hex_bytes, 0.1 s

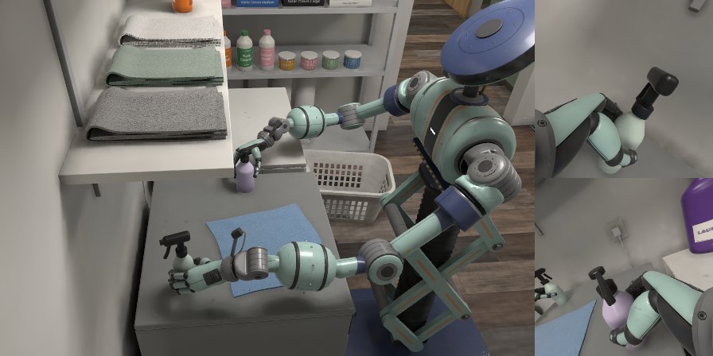R -52 973 1246, -5 52 -85, -100 0 6, 52, tips 15 13 124, 20 79 125, 4 81 125, -13 79 121. L -199 964 822, -60 51 62, 72 -1 70, 48, tips 15 -15 124, 21 -77 125, 4 -79 125, -13 -77 121. Camera 1036, 1 62 78, 100 -2 0

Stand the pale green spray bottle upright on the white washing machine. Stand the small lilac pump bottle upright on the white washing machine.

86D8007C98008008009D68008008008047F48008008008008008008008678097B8800800800A71800800800800800800800800800800800800
